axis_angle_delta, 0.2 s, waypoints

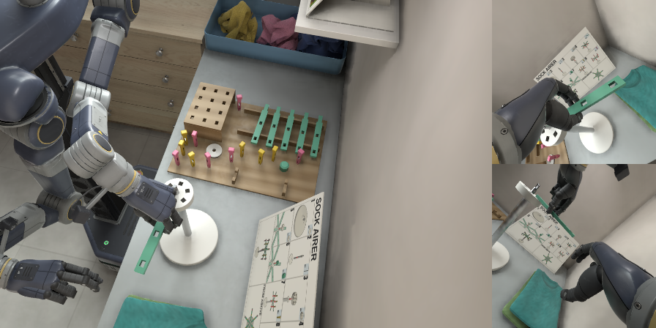R 255 -476 1045, 59 -2 -81, 79 21 57, 70, tips 15 4 125, 24 89 126, 6 89 125, -10 40 66, -21 39 60. L 382 -312 1096, 1 -1 -100, -100 7 -2, 16, tips 16 -31 124, 24 -62 125, 6 -62 125, -10 -43 56, -22 -42 51. Base. Camera 623 -575 1893, -10 50 -86, 97 25 3

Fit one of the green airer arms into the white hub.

right position: 0.0 0.0 0.0; gripper: 7.1; thumb: 0.0 0.0 0.0; index: 0.0 0.0 0.0; middle: 0.0 0.0 0.0; ring: 0.0 0.0 0.0; little: 0.0 0.0 0.0
left position: -0.5 0.1 -0.1; rotation: 0.02 0.02 -1.00 3.1; gripper: 0.2; thumb: 0.2 -2.1 -0.8; index: -0.1 1.1 -0.3; middle: -0.1 1.0 -0.4; ring: 0.0 0.1 0.0; little: 0.1 0.1 0.1
base: 0.0 0.0 0.0
